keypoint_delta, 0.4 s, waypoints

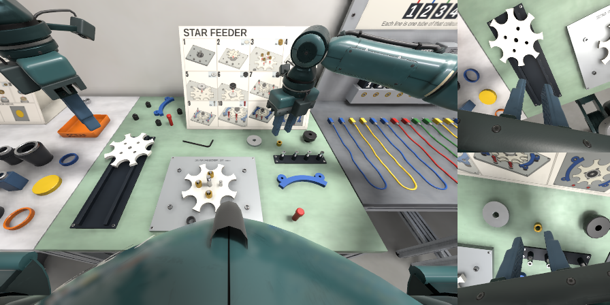R 155 309 362, -1 100 1, 94 1 35, 32. L -280 199 262, 1 100 0, 78 -1 -62, 25. Base. Head 0 49. Camera 376, 0 75 66, 100 0 0

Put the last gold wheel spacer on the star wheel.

R500500500 L492516504500500501497499497 B500500500 E499500
